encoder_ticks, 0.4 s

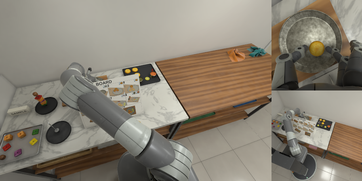R joints -46 65 -34 66 4 52 128, 758 275 48, 30 -18 -94, -52 -85 0, 58, tips 0 -41 176, 30 111 168, 0 40 178, -30 112 167. Torso joints 803. Base. Camera 14 135 828, 61 -18 -77, -28 -96 0
1529,2787,1663,2800,2095,2640,3509,58,0,-41,176,30,111,168,0,40,178,-30,112,167,803,0,0,2048

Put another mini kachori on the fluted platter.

1549,2748,1658,2816,2085,2657,3471,58,0,-42,176,30,124,158,0,40,178,-30,124,158,803,0,0,2048
